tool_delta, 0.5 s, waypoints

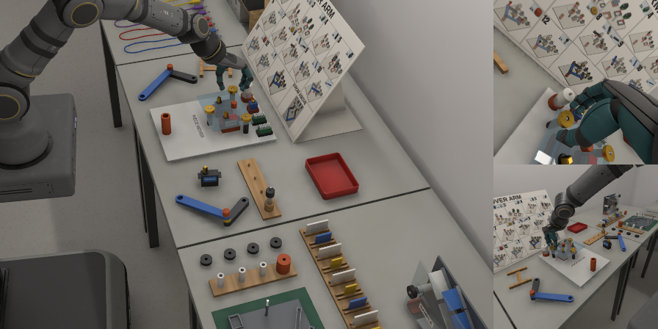R 2 1059 1344, -2 100 0, 98 2 21, 37, tips 13 14 104, 18 64 106, 3 65 105. Camera 1134, 3 71 71, 100 -4 0

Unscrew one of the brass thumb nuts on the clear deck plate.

R499503495498501606501t500500500i500501500m500501500
